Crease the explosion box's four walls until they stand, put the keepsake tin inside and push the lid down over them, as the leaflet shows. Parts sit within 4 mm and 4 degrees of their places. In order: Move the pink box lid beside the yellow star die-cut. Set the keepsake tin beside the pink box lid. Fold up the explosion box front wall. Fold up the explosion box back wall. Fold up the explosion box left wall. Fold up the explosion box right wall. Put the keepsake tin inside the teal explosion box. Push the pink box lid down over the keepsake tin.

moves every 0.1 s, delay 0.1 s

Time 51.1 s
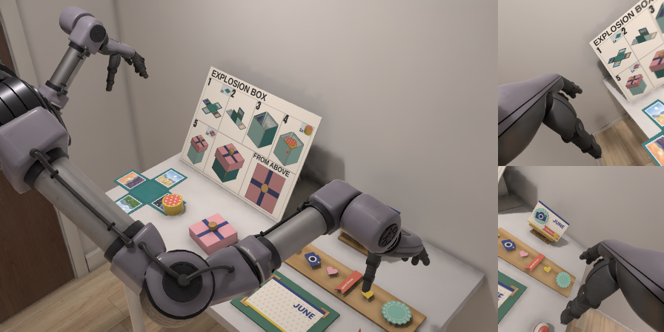C537 R562696433500600500570500572096t515488623i526605624m505606625r484606622l460602603e473647379 L410679601500600500430500428096t515512623i526395624m505394625r484394622l460398603e357679530

hold
B496500500
B484501500
B469502500
B455502501
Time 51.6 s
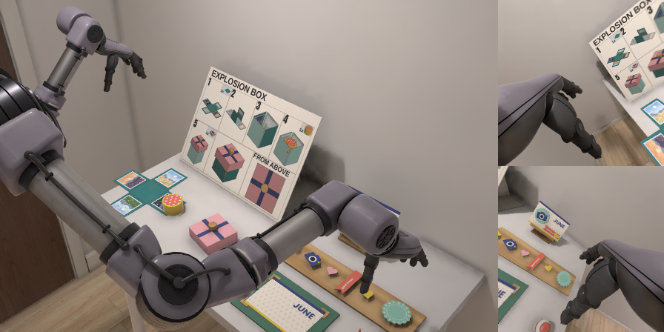C537 R560695431500600500570500572096t515488623i526605624m505606625r484606622l460602603e472647377 L408679598500600500430500428096t515512623i526395624m505394625r484394622l460398603e355679529

B445502501
B441503501
B441503500
B446503501
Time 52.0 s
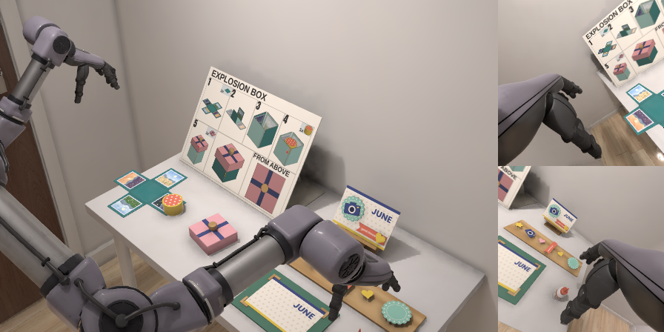C537 R543695415500600500570500572096t515488623i526605624m505606625r484606622l460602603e456647363 L390679582500600500430500428096t515512623i526395624m505394625r484394622l460398603e339679514

B456502501
B468501500
B484501500
hold
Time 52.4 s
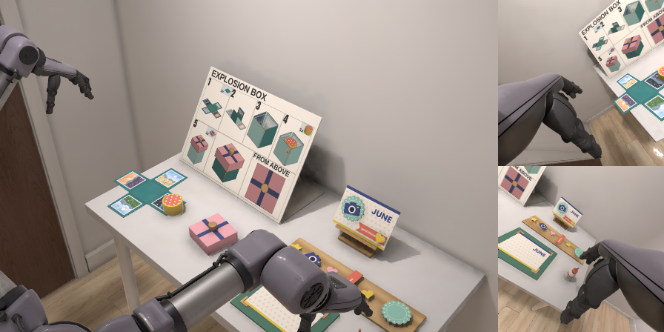C537 R530696403500600500570500572096t515488623i526605624m505606625r484606622l460602603e442647350 L377680570500600500430500428096t515512623i526395624m505394625r484394622l460398603e325679501

hold
hold
hold
hold
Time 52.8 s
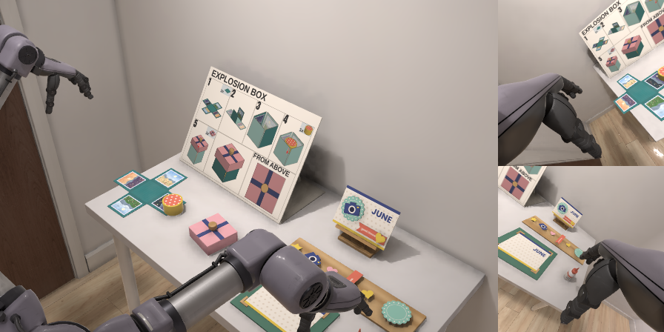C537 R530696404500600500569500572096t515488623i526605624m505606625r484606622l460602603e441647349 L377679570500600500431500428096t515512623i526395624m505394625r484394622l460398603e324679500

hold
L500501500
R500499500 L500503500
Re501502497 L500506500e500506500
Re502504496 L500508500e501510501
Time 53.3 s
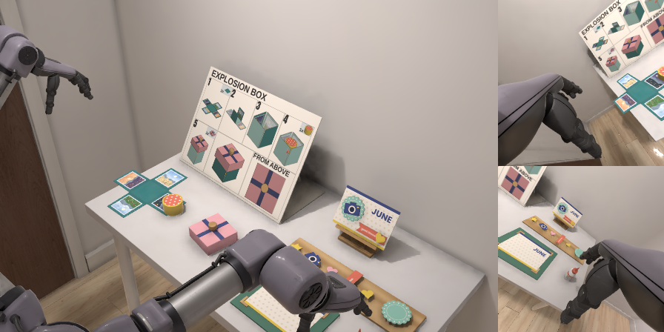C537 R530695404500600500569500572096t515488623i526605624m505606625r484606622l460602603e441647349 L377680570500600500430500428096t515512623i526395624m505394625r484394622l460398603e324679500

Re502505495 L500511500e501512501
Re503504495 L500512500e500513500
Re503505494 L500516500e500516500
Re503506493 L500518500e500518500
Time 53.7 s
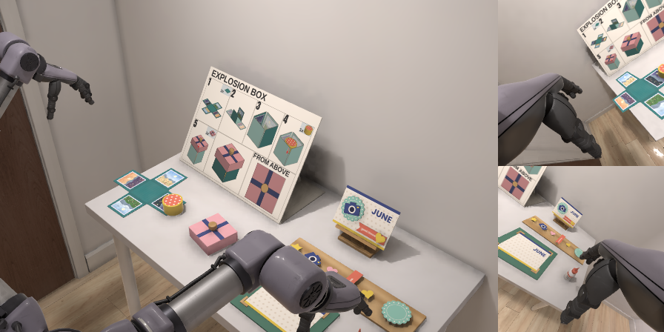C537 R530695404500600500570500572096t515488623i526605624m505606625r484606622l460602603e442649347 L377684570500600500430500428096t515512623i526395624m505394625r484394622l460398603e324684500

Re504506493 L500519500e500519500
Re504506493 L500520500e500520500
Re504506494 L500521500e500521500
Re504506494 L500522500e500521499
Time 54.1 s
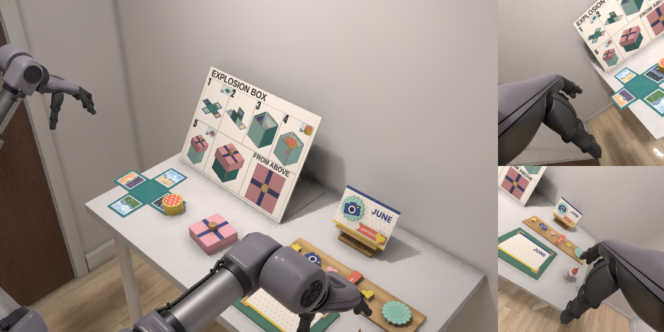C537 R530695404500600500569500572096t515488623i526605624m505606625r484606622l460602603e443652345 L377691570500600500430500428096t515512623i526395624m505394625r484394622l460398603e324692500

Re504506495 L500522500e500522499
Re504506495 L500522500e500522499
Re503507495 L500522500e500522500
Re503507496 L500521500e500522500
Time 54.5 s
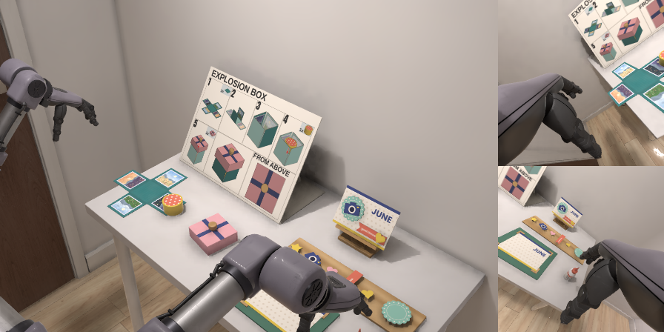C537 R530695404500600500570500572096t515488623i526605624m505606625r484606622l460602603e445654342 L377702570500600500431500428096t515512623i526395624m505394625r484394622l460398603e324701500

Re503508497 L500519500e501521501
Re503508498 L500517500e501519501
R500500500e502507498 L500515500e501516501
Re502506499 L500513500e500514500
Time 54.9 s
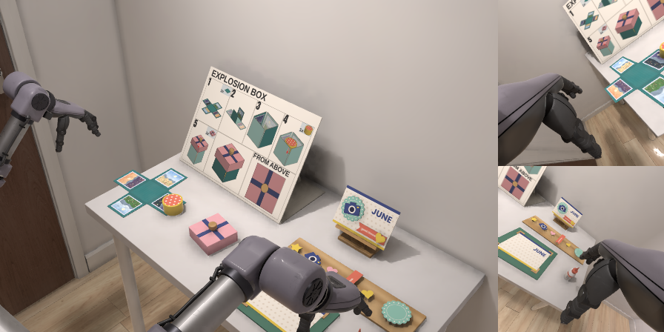C537 R530695404500600500570500572096t515488623i526605624m505606625r484606622l460602603e446658341 L377710570500600500430500428096t515512623i526395624m505394625r484394622l460398603e324710500

R500501500e501506499 L500512500e500512500
Re501505500 L500509500e500509500
L500506500e500506500
L500503500
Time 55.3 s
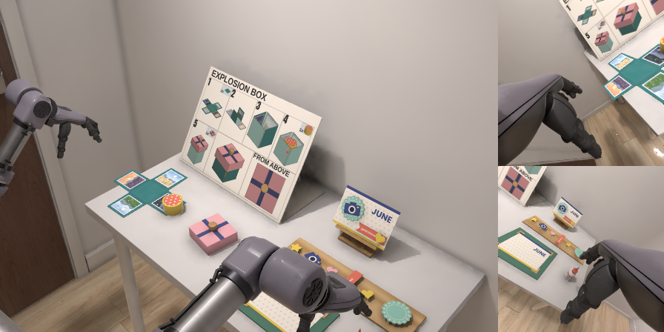C537 R530695404500600500569500572096t515488623i526605624m505606625r484606622l460602603e447660340 L377715570500600500430500428096t515512623i526395624m505394625r484394622l460398603e324715500

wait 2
L500501500
hold
R500501501t500501500i500499500m500499500r500499500
R492505514500499500500t500504501i500496501m500496500r500496500l501497502
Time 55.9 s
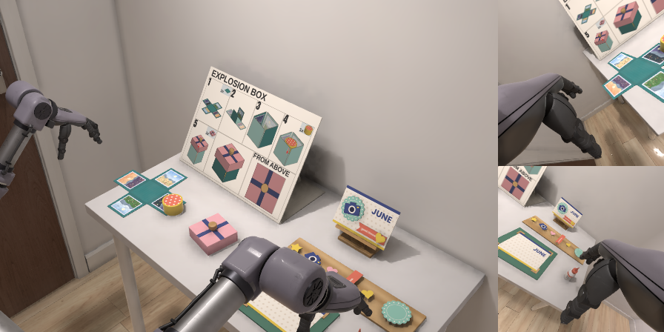C537 R530695404500600500569500572096t515488623i526605624m505606625r484606622l460602603e447660340 L377716570500600500430500428096t515512623i526395624m505394625r484394622l460398603e324715500

R482511532500498500500t500507501i499493501m500492500r501493500l501495503
R475515544500497500500t500509501i499491501m500490500r501491500l502493504
R473514547500496500500t500510500i499490500m500489500r501490500l502492504
R473513546500496500500t500511500i499490500m500490500r501489500l502491503
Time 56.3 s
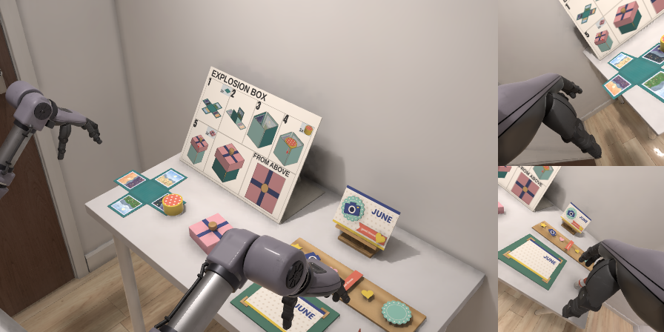C537 R522700417500600500567500574085t515497624i525596626m505597625r485597622l462596606e447671346 L377716570500600500431500428096t515512623i526395624m505394625r484394622l460398603e324715500

R473514547500496500500t500511500i499490500m500489500r501489500l502491502
R474515548500496500500t500506500i500496500m500495500r500495500l501496501
R476514547500496500500t500506500i500496500m500495500r500495500l500498499
R476514546500497500500t500501500i500501500m500499500r500496500l500500499
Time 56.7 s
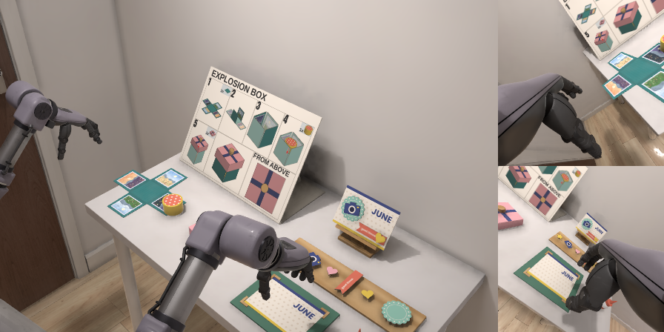C537 R512705434500600500563500577063t515507624i524586626m505586625r486586622l464583611e444691364 L377716570500600500431500428096t515512623i526395624m505394625r484394622l460398603e324715500

R476514545500497500500t500510500i500495500m500497500l500499499
R475515546500496500500t500501500i500499500r500499500l500502499
R476515546499496500500t500503500r500499500l500500499
R476514546499497500500t500498500i500499500m500499500l500499500
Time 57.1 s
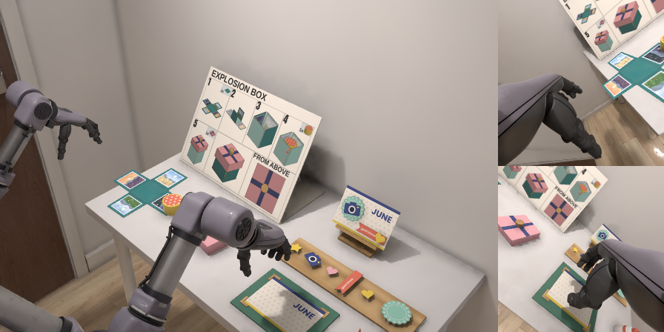C537 R501712456500600500559500581055t515513624i524583626m505583625r486583622l464584609e436705389 L377716570500600500431500428096t515512623i526395624m505394625r484394622l460398603e324715500

R476512546500497500500l500499500
R475512546500496500500
R474514546500496500500t500499500
R474514547500496500500
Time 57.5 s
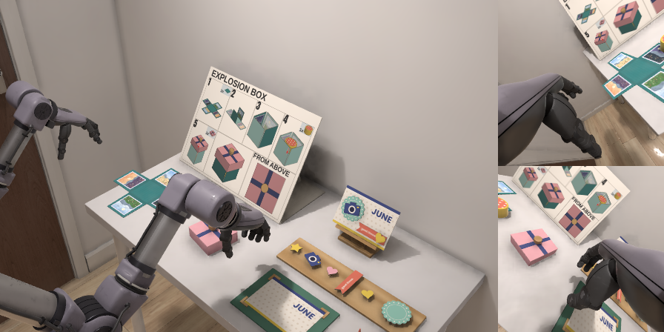C537 R490717476500600500555500584055t515512624i524582626m505583625r486582622l464583609e424710412 L377716570500600500431500428096t515512623i526395624m505394625r484394622l460398603e324715500

R474514545500497500500
R474514546500497500500
R474515547500496500500
R478513540
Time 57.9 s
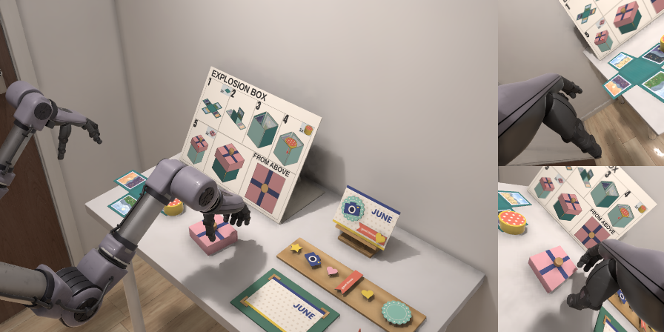C537 R479723495500600500550500586056t515512624i524582626m505583625r486582622l464583609e411709429 L377716570500600500431500428096t515512623i526395624m505394625r484394622l460398603e324715500

R484509529
R492505516
hold
hold
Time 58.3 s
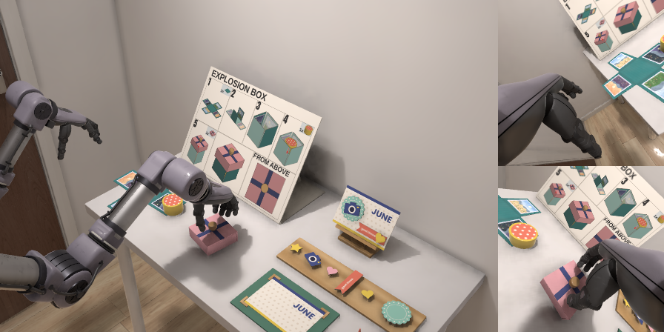C537 R473727506500600500549501587056t515512624i524582626m505583625r486582622l464583609e404706438 L377716570500600500431500428096t515512623i526395624m505394625r484394622l460398603e324715500

R500500499
Rt500501500m500499500r500499500l500498500
R499506501t500504500i500496500m500496500r500496500l501495500
R499514502t500507500i499493500m500492500r501492500l502492500
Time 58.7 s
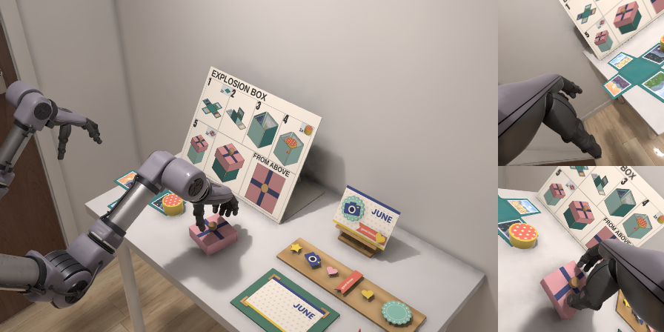C537 R473727506500600500549500587056t515512624i524582626m505583625r486582622l465582609e404707438 L377716570500600500431500428096t515512623i526395624m505394625r484394622l460398603e324715500

R499515501t500510500i499490500m500490500r501490500l502490500
R499510501t500511500i499489500m500489500r501489500l502490500
R500505500t500510500i499489500m500489500r501489500l502490500
Rt500510500i499489500m500489500r501489500l502490500
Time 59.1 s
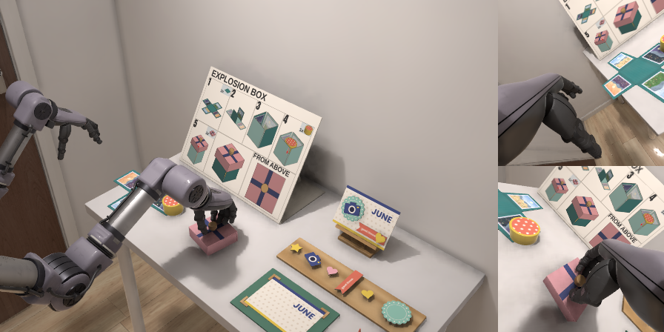C537 R473732507500600500549500587032t515523625i523570626m505570625r487570622l467570609e403708437 L377716570500600500431500428096t515512623i526395624m505394625r484394622l460398603e324715500

Rt500510500m500489500r501494500
Rt500507500i499493500m500494500r501494500l501495500
Rt500500499i500497499m500499499r500495500l501495500
Rt501508497i500495498m500497498r501494500l501495500
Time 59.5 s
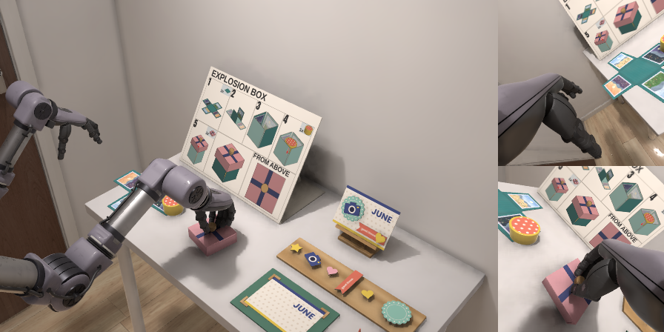C537 R473732506500600500549500587016t515530625i522560626m505562627r488560622l469561609e403708437 L377716570500600500431500428096t515512623i526395624m505394625r484394622l460398603e324715500

Rt501515494i499493497m500495497
Rt502518494i499492497
Rt501511497i500495498
Ri499494498m500493498
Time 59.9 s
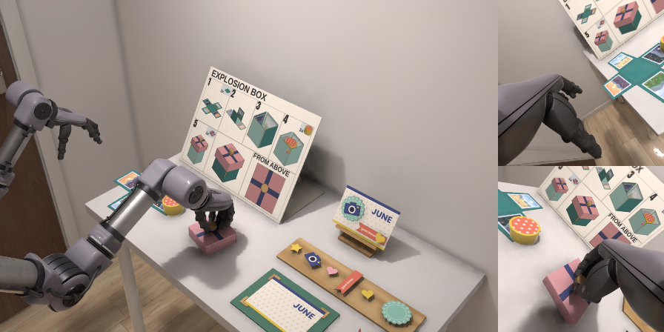C537 R473732506500600500549500587013t515533623i521559625m505562626r489555622l470556609e403708437 L377716570500600500430500428096t515512623i526395624m505394625r484394622l460398603e324715500

R504496500500499500500t501511497
R515485500500496500500m500494498
R530479500500493500500
R545488499500492500500
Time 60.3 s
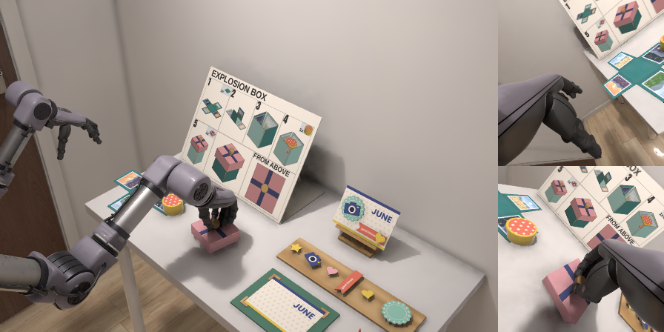C537 R475730507500600500547500588013t515532624i521558625m505562626r489555622l470556609e406706437 L377716570500600500431500428096t515512623i526395624m505394625r484394622l460398603e324715500

R553502498500492500500t501513496i499493498m500493497
R556509498501492500500t501515496
R553509499501494499500t501517495i499491497m500492497
R541507499501497499500
